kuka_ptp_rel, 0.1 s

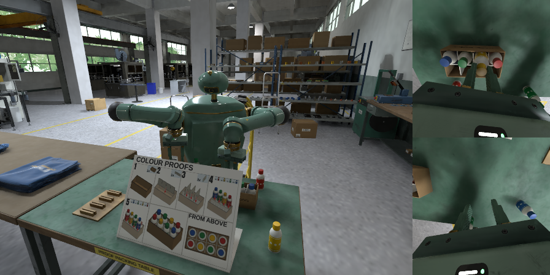R joints 134 60 -109 133 -104 106 -138, 369 -239 1020, 0 0 -100, -11 -99 0, 45. L joints 114 7 -99 80 137 -103 63, 511 -11 989, 0 0 -100, -65 -76 0, 22. Torso joints 266. Base. Camera 1319 -252 1432, -94 16 -31, 17 99 -1

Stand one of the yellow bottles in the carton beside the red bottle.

L: PTP_REL {A1 -0.29, A2 0.02, A3 -0.08, A4 0.12, A5 -0.40, A6 0.26, A7 -0.01}
L: GRIP(16.8)
